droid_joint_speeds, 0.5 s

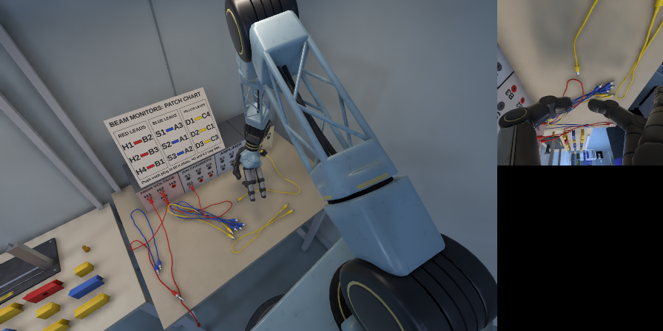R joints 13 61 -13 100 -130 -42 -59, 645 -155 142, -4 37 -93, -99 10 8, 25, tips 0 -25 157, 30 125 157, 0 23 160, -30 125 156. Torso joints 816. Camera 142 217 952, 51 -42 -75, -64 -77 0

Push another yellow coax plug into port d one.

[0.01, 0.01, -0.02, -0.01, -0.02, 0.00, -0.04, 0.84, 0.000, 0.000, 0.000, 0.000, 0.000, 0.000, 0.000, 0.000, 0.000, 0.000, 0.000, 0.000, 0.000]
